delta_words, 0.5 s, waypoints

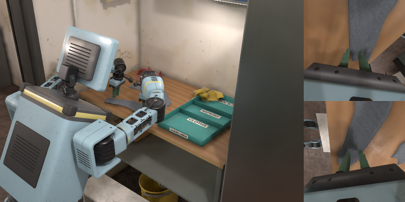R -37 927 1628, -10 99 4, 41 1 91, 25. L -226 928 1815, -17 98 9, -47 0 -88, 26. Base. Camera 969, 0 47 88, 100 0 0

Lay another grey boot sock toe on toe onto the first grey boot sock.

R right 8 up 58 away 5 tipaway 10 cw 10 tipright 4 open 14 L right 2 up 58 away 14 tipaway 6 ccw 3 tipright 9 open 13 B500500500
